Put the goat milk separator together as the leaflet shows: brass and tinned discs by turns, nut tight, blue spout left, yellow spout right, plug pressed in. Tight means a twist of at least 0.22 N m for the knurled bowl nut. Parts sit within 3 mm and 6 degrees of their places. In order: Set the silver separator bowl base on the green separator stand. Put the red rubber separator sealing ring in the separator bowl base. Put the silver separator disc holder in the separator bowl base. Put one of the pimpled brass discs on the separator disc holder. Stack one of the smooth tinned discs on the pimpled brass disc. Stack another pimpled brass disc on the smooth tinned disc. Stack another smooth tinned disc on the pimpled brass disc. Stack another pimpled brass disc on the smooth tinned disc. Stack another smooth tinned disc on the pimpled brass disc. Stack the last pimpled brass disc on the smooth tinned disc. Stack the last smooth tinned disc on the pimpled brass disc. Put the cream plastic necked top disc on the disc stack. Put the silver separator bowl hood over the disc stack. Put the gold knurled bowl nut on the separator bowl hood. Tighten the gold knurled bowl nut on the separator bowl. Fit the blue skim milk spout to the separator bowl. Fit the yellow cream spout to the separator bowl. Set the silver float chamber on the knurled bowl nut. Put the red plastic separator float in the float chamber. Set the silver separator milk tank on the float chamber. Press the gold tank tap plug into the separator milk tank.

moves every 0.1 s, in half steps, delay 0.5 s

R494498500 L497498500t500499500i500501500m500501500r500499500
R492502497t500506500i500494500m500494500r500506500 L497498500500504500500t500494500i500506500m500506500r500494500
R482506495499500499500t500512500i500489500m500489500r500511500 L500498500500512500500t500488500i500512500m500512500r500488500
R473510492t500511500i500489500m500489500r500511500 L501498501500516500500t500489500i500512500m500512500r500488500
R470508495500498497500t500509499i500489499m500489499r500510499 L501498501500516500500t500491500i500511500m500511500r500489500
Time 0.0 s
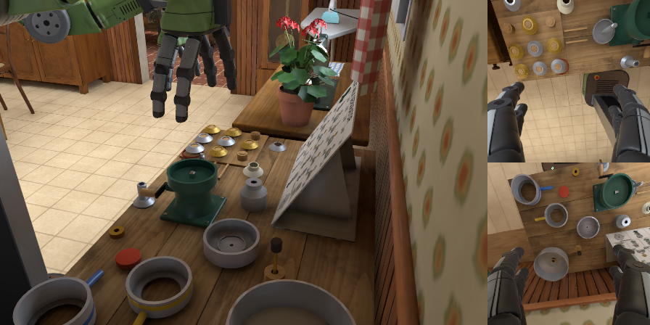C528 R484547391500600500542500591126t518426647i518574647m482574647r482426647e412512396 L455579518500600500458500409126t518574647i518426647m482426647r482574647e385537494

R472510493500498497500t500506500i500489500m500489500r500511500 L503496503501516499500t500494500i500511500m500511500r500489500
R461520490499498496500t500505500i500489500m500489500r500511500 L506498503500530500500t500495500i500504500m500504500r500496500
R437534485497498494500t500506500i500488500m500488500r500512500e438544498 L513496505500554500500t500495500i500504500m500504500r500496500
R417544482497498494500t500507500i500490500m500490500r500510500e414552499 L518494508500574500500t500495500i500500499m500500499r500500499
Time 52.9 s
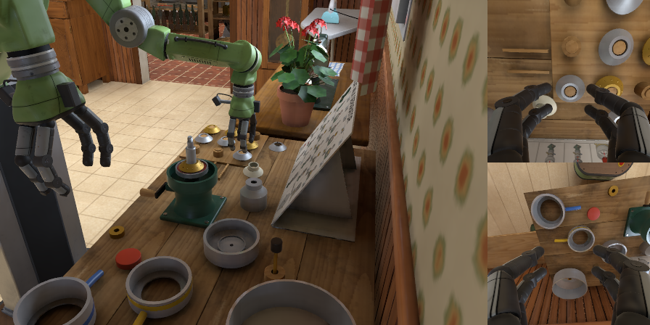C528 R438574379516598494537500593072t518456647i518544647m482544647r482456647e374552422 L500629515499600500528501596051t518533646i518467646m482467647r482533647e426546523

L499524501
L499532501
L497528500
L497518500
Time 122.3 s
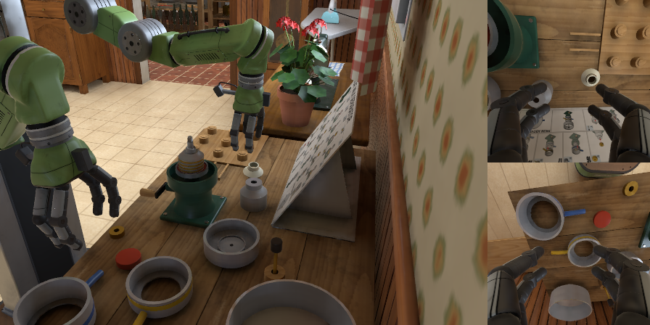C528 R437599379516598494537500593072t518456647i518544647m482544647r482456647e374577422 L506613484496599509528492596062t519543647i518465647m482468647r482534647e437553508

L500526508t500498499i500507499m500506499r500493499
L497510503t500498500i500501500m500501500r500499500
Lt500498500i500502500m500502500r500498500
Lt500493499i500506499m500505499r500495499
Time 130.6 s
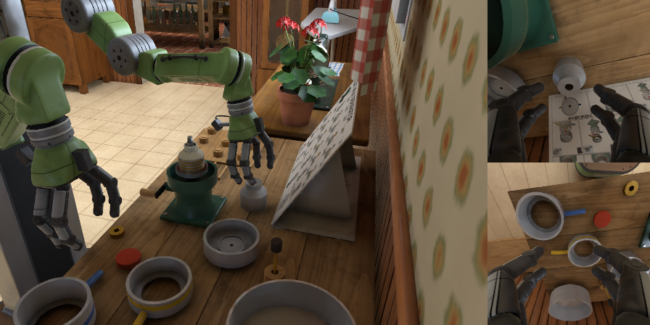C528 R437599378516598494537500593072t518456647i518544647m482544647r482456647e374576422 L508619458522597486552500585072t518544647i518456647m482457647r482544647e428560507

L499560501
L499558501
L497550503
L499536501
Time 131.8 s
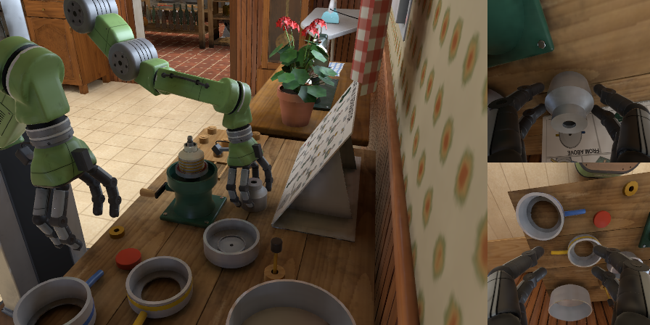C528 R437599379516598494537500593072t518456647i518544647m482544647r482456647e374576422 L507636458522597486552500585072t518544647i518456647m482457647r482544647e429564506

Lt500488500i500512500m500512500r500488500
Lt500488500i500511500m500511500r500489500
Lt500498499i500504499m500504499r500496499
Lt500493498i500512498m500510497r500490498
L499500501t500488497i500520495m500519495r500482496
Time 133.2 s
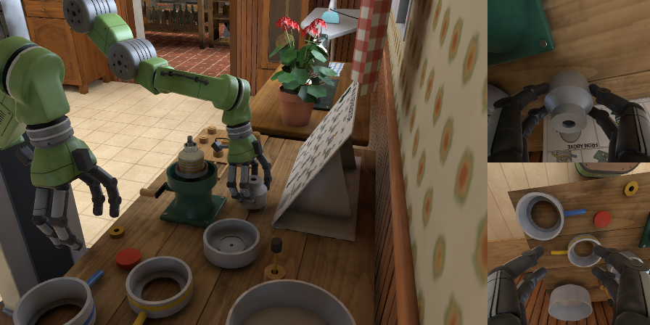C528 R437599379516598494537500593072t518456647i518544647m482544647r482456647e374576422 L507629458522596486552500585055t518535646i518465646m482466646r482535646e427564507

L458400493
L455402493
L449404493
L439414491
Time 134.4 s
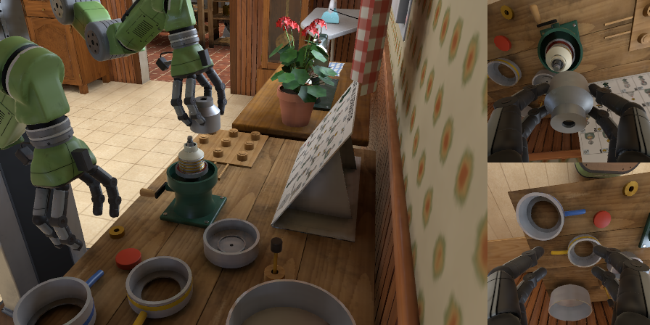C528 R437599379516598494537500593072t518456647i518544647m482544647r482456647e374576422 L475580452523596486552500585055t518535646i518465646m482466646r482535646e412552511

L496498501
L496502501
L499520501
L499542501
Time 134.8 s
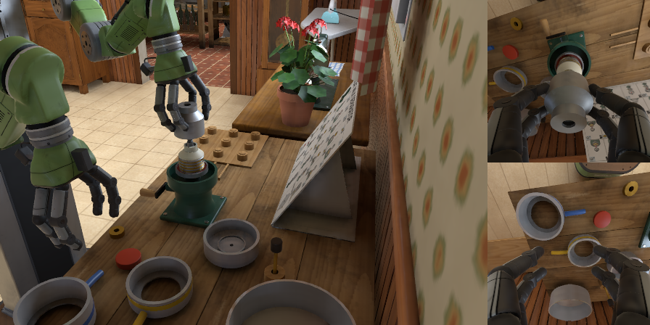C528 R437599379516598494537500593072t518456647i518544647m482544647r482456647e374576422 L471583451522596486552500585055t518535646i518465646m482466646r482535646e409553513

L499558501501500501500
L499564501
L499566501
L497560503
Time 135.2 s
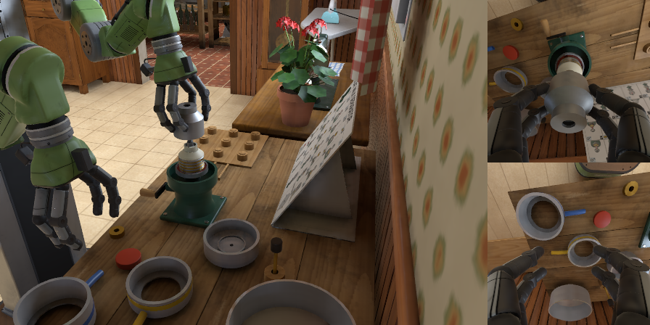C528 R437598379516598494537500593072t518456647i518544647m482544647r482456647e374576422 L470585451522597486552500585055t518535646i518465646m482466646r482535646e409554513

L497542503
L499524501
L499510501
hold
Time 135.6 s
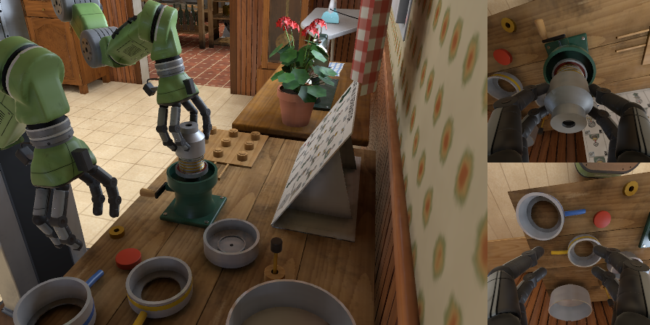C528 R437599379516598494537500593072t518456647i518544647m482544647r482456647e374576422 L470598451521597487552500585055t518535646i518465646m482466646r482535646e408559514

hold
hold
L500504503500488500500
L500504503500478500500
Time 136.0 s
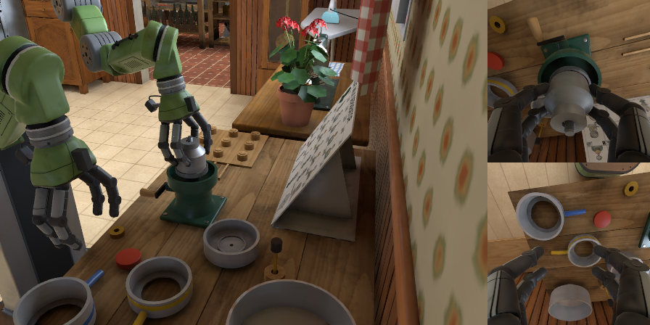C528 R437598379516598494537500593072t518456647i518544647m482544647r482456647e374576422 L470604451522597487552500585055t518535646i518465646m482466646r482534646e407561515

L498504504501480501500
L496504504501490501500
L496504504500502500500
L497498503500514500500
L496498501500524500500
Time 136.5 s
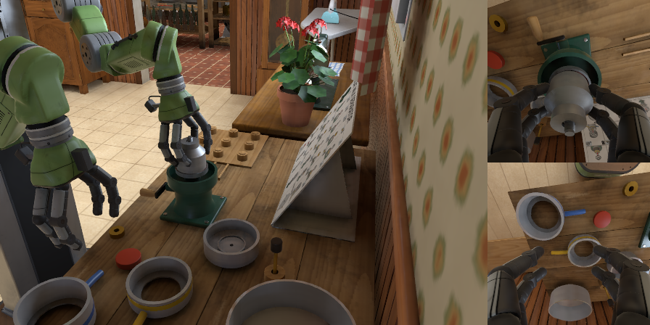C528 R437598379516598494537500593072t518456647i518544647m482544647r482456647e374576422 L471604451523597488547500588055t518535646i518465646m482466646r482534646e407561515

L497498500500530500500e500512503
L497500500500528500500
L499500499500522500500
L500498500
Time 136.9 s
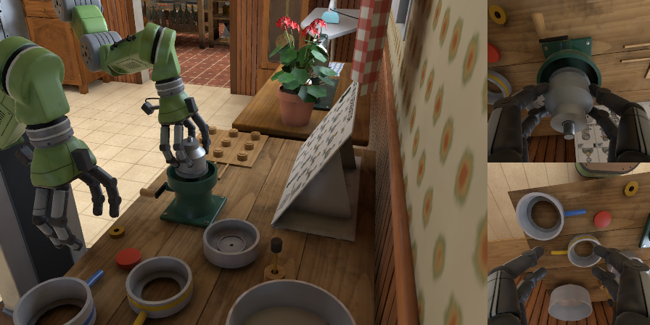C528 R437599378516598494537500593072t518456647i518544647m482544647r482456647e374576422 L470605451523597489544500590055t518535646i518465646m482466646r482534646e407561515

L500498500500496500500
L499498501500484500500
L499498501500476500500
L499498501500482500500
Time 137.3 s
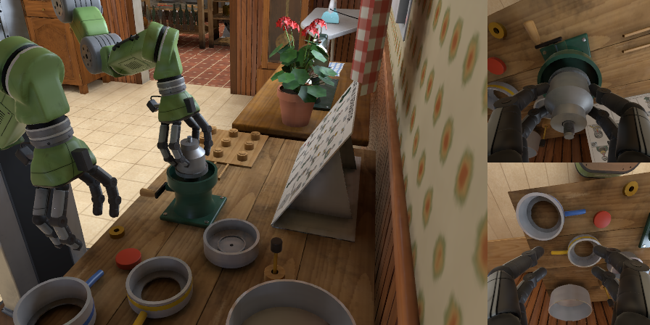C528 R437599379516598494537500593072t518456647i518544647m482544647r482456647e374577422 L470605451520597485561500580055t519536646i518465646m482466646r482535646e407563516

hold
hold
R504502516499488501500t500503500i500497500m500497500r500503500 Lt500491498i501515497m501513497r501486497
R512508533500474503500t500508500i500492500m500492500r500508500 Lt500497499i500505499m500504499r500495499
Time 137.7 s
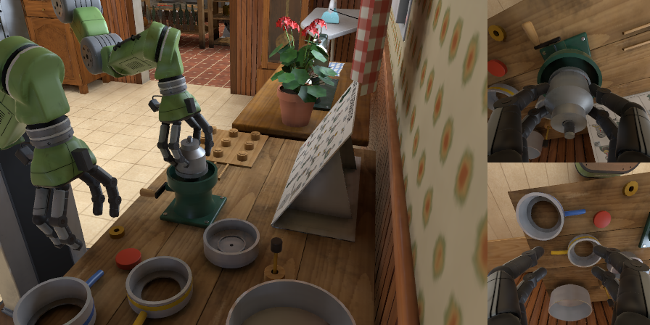C528 R437599379516598494537500593072t518456647i518544647m482544647r482456647e374577422 L470605451521597486557500582055t519535646i518465646m482466646r482534646e407562515

R520528553501456507500t500512500i500488500m500488500r500512500 Lt500501500i500499500m500499500r500501500
R522550567501444510500t500512500i500488500m500488500r500512500 L499494501t500501500i500499500m500499500r500501500
R514564580501438510500t500501500i500498500m500498500r500502500 L499470501t500502500i500498500m500498500r500501500
R504564584500438508500t500509498i500488498m500488498r500512498 L498444504t500502500i500498500m500498500r500502500
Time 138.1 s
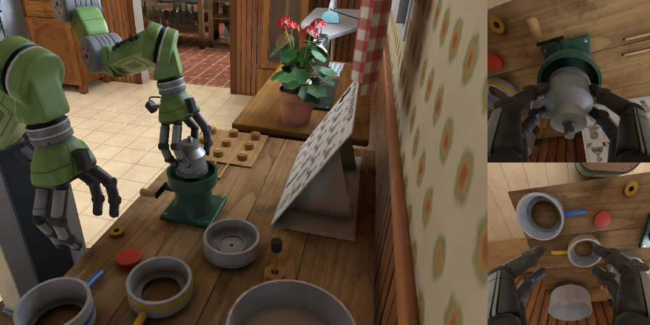C528 R438599380516598494534500594071t518457647i518544647m482544647r482457647e374577423 L470605451521597487552500585055t519536646i518465646m482466646r482534646e407562515

R489562587498442507500t500503500i500498500m500498500r500503500 L500420508t500505500i500494500m500493500r500506500
R475558587498444507500t500504500i500495500m500495500r500504500 L502406514499500499500
R463554587498448507500t500509498i500487497m500487497r500514497 L512412539499498499500i500496500
R459550585497452506500t500501500i500499500m500499500r500501500 L522430567500496497500
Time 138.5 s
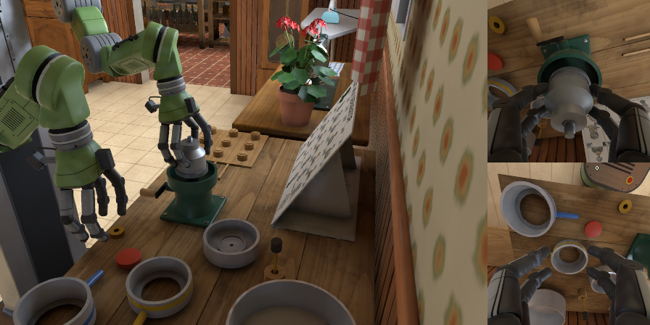C528 R442609393511599500496501600047t518469647i518532647m482532647r482468647e373578427 L470603451521597487552500585059t519538646i518463646m482464646r482537646e407561515

R458548581497456506500 L528464591500496497500
R461544572498460504500 L533492606500496497500
R473540550500472503500 L538508610500494497500
R486534526500486500500t500499500 L536514609500494497500
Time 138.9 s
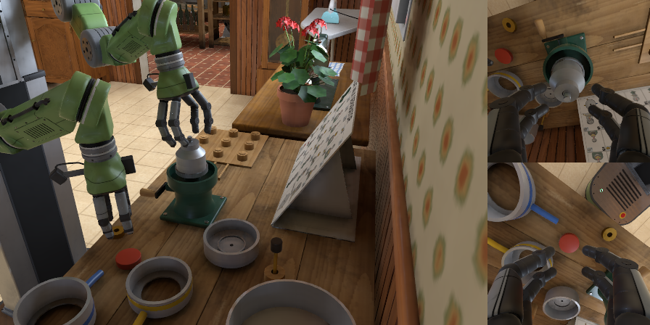C528 R438620409505600501460501592039t518473647i518528646m482528646r482473646e364579434 L471587453522596486552500585068t519542646i518458646m482458646r482541646e408555515

R494520508e489500502 L535516610499494496500e485522519
R497506503e497500500 L535516610499494496500
Re501500499 L535516610500494494500
L535516610502494496500
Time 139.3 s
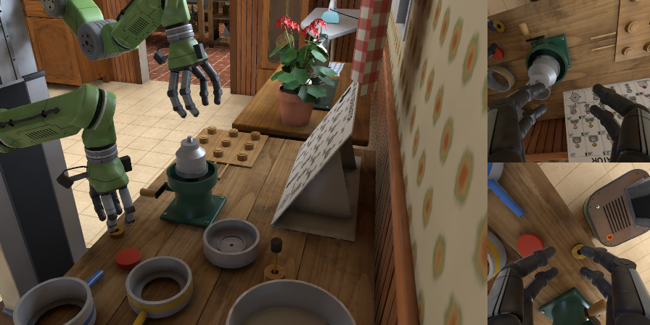C528 R430630425500600500434500575036t518474646i518526646m482526646r482474646e354580437 L478581473525596486550500587070t519543646i518457646m482457646r482542646e405555521

R497498500500500500500 L532514607500494497500
L531514597499494496500
L522522570
R500500500 L510526540
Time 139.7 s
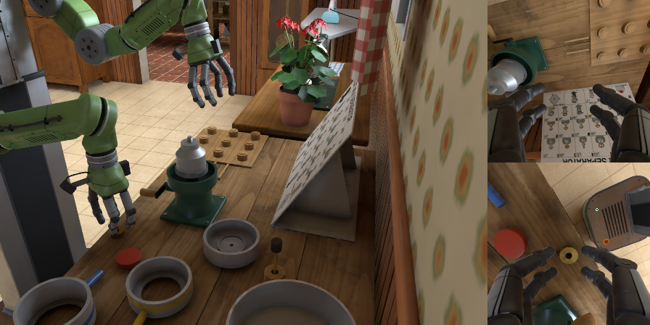C528 R429634427500600500431500573038t518473646i518527646m482527646r482474646e353580437 L486584496527595485546501589070t519543646i518457646m482457646r482542646e402559525

L502518517
hold
hold
hold
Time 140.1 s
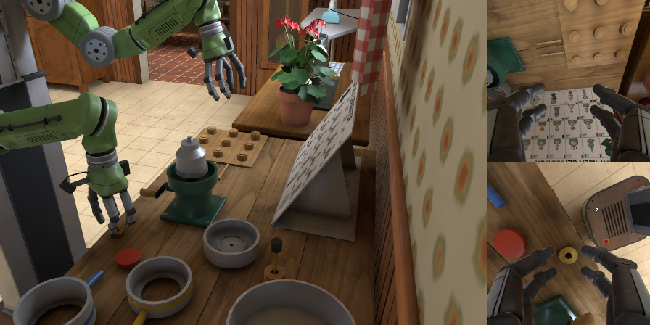C528 R429634427500600500431500573038t518473646i518527646m482527646r482474646e353580437 L493588518530594484543501590070t519543646i518457646m482457646r482542646e404561526

hold
hold
R499514501
R500528500
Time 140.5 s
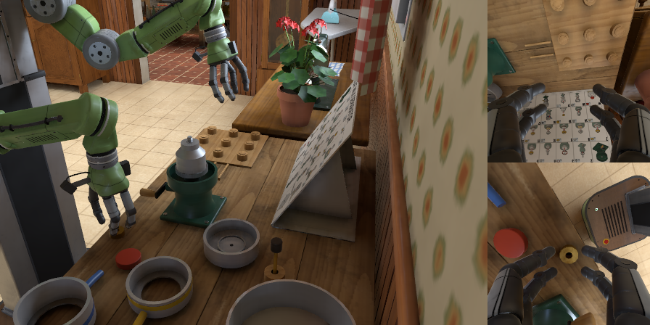C528 R429634427500600500431500573038t518473646i518527646m482527646r482474646e353580437 L494590520531594485543500590070t519543646i518457646m482457646r482542646e404562526

R499530499
R499520499
R497510500500500500500
hold
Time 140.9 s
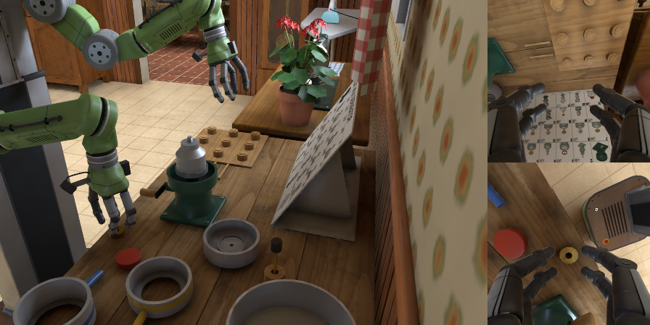C528 R429635427500600500431500573038t518473646i518527646m482527646r482474646e353580437 L494590520531594485543500590070t519543646i518457646m482457646r482542646e404562526

hold
hold
hold
hold
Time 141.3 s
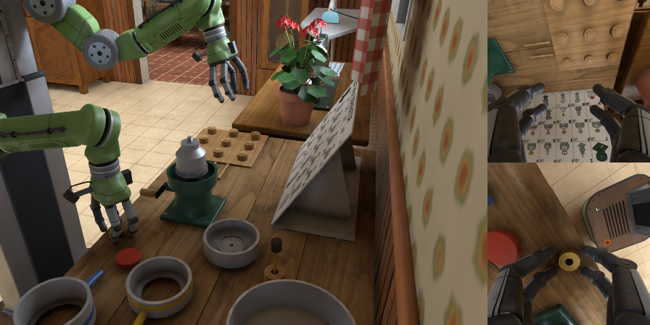C528 R429640427500600500431500573038t518473646i518527646m482527646r482474646e353580437 L494590520531594485543500590070t519543646i518457646m482457646r482542646e404562526

hold
R497498500
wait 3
Rt500505500i500495500m500495500r500505500
Rt500511500i500490500m500490500r500511500
Rt500512500i500489500m500489500r500512500
Rt500510500i500489500m500489500r500510500
Rt500503499i500495499m500495499r500505499
Rt500506497i500491496m500490496r500510496
Rt500508496i500488495m500487494r500513494
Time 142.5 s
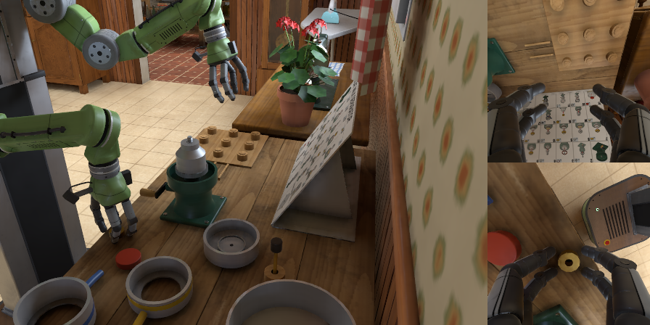C528 R429640427500600500431500572029t518478646i518523646m482523646r482478647e353580437 L494590520531594485543500590070t519543646i518457646m482457646r482542646e404562526

Ri500490496
R500484500500498500500t500507497i500489496m500489496r500511495
R503458503500494500500
R515432508500480500500t499506498r500511496
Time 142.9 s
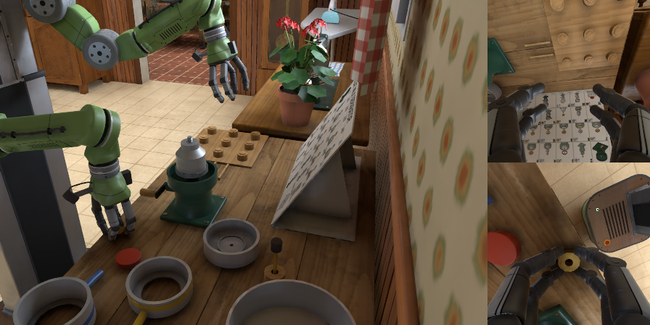C528 R429640427500600500431500572012t519486646i518514646m482515646r482486646e353580437 L494590520531594485543500590070t519543646i518457646m482457646r482542646e404562526

R535416514500456500500t499507498m500489496r500512495
R543418517500446500500t499507497i500488495m500488495r500513494
R539436515501452501500r500513495
R531452512501460501500
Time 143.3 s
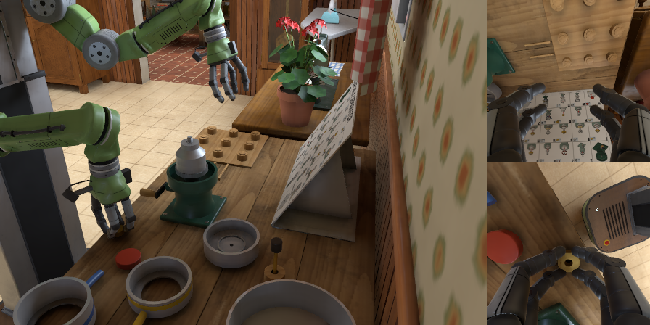C528 R430636427500600500430500571007t519489645i518512645m482512645r482488645e353580437 L494590520531594485543500590070t519543646i518457646m482457646r482542646e404562526

R528458512500464500500
R527460511500464500500
R525462509500466500500
R522464509500470500500
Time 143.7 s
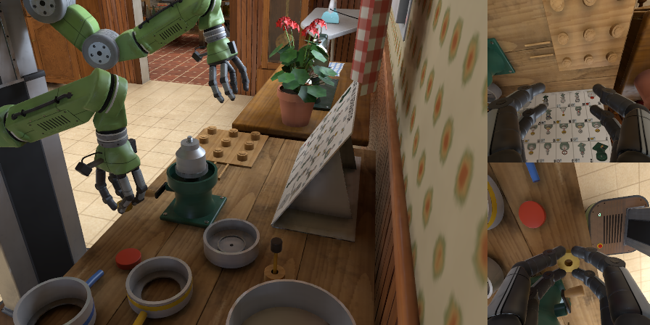C528 R437620430500600500410500544007t519489645i518511645m482512645r482488645e364580436 L494590520531594485543500590070t519543646i518457646m482457646r482542646e404562526

R521464508500472500500
R520466506500472500500
R522462509500466500500t499506498i500491497m500491497r500511496
R533448515500450500500t499504499i500493498m500493498r500508497
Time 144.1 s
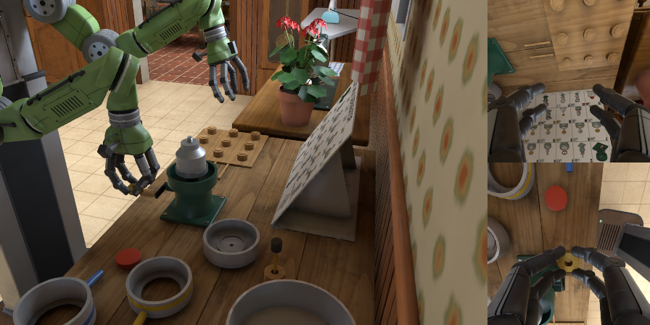C528 R444611433500600500401500517007t519489645i518511645m482512645r482488645e372577436 L494590520531594485543500590070t519543646i518457646m482457646r482542646e404562526

R543436520501434499500i500492497m500492497r500509496
R546436523501426499500t500506498i500490496m500490496r500511496
R543442523500424500500t500507497i500489495m500488495r500512495
R539450521500424500500t500508496i500488494r500513494e525408506 Le528586501
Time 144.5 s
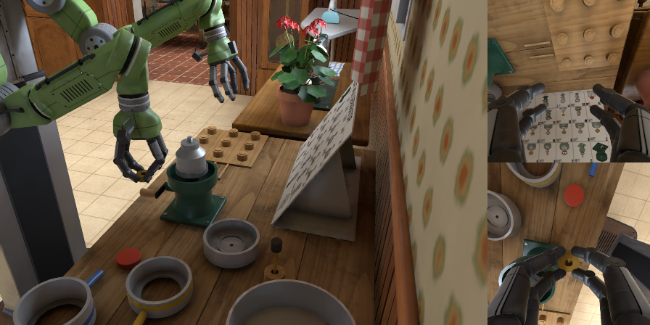C528 R449604434500600500400500497007t519489645i518511645m482512645r482488645e377569436 L494590520530594485543500590070t519543646i518457646m482457646r482542646e402557526

R532460522501424499500i500488495m500488495
R528470521501424499500t499507497e511418506 Le531584501
R525474521500424497500e507416507 Le525552501
R519486520500424497500e498420507 Le517534501
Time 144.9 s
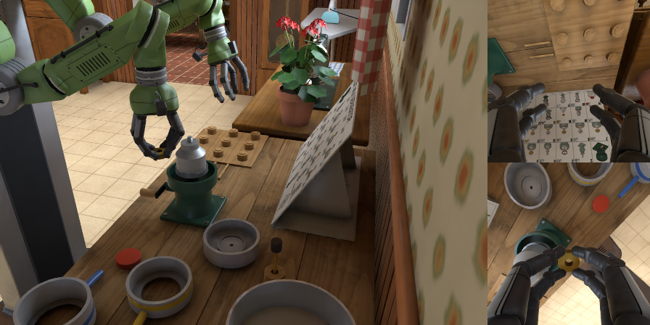C528 R458592439499600500415499448007t519489645i518512645m482512645r482488645e386556437 L494590520530594485543500590070t519543646i518457646m482457646r482542646e400549526

R514492520501424499500e494416505 Le514520500
R511494520501424499500e491412505 Le508518500
R509496522500424497500e489410505 Le508518500
R511496520500426497500e487408507 Le508518500
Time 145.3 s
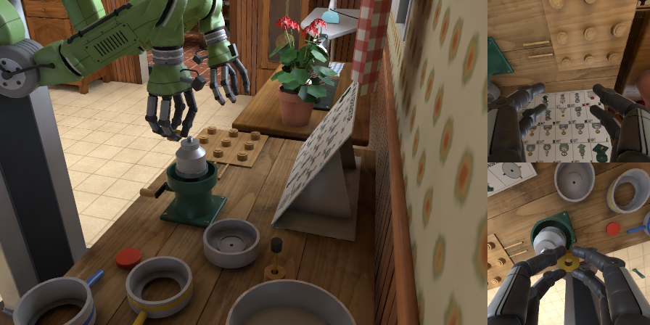C528 R466585444500600500462500407006t519490645i518511645m482512645r482488645e394550439 L494591520532594485543500591070t519543646i518457646m482457646r482542646e402560526

R509500516500434497500e484408504 Le508518500
R505510511500452497500e480414502 Le508518500
R500518506501472499500e477420499 Le507518499
R496512501501488499500t499505498i500491496m500491496r500510496e477420496 Le506518500
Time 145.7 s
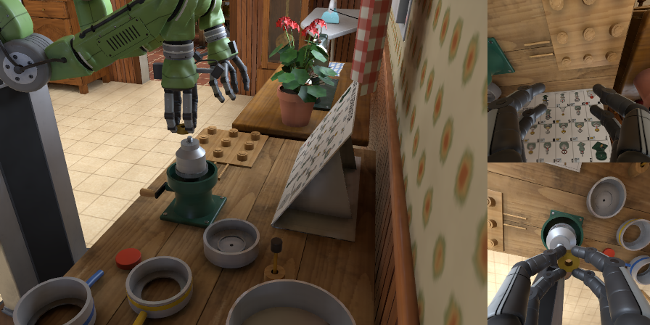C528 R469584448499600500511500401006t519490645i518511645m482512645r482488645e397548441 L494590520531594485543500590070t519543646i518457646m482457646r482542646e403560526

Rt499506497i500489495m500489495r500512495e477420496 Le506518500
Rt499503499i500493498m500493498r500508497e477420496 Le507518499
Re479420498 Le508518500
Ri500493497m500493497e493482498 Le508518500
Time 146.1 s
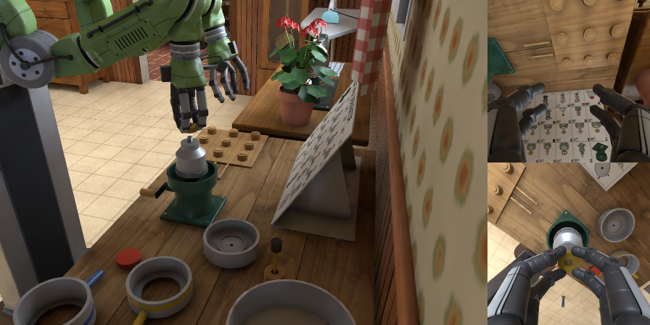C528 R471587451500600500545500411006t519490645i518511645m482512645r482488645e398547442 L494590520530594485543500590070t519543646i518457646m482457646r482542646e403560526

R496498498500498500500e493480498 Le508518500
R497500500500500500500
R497504500
R494506500500498500500
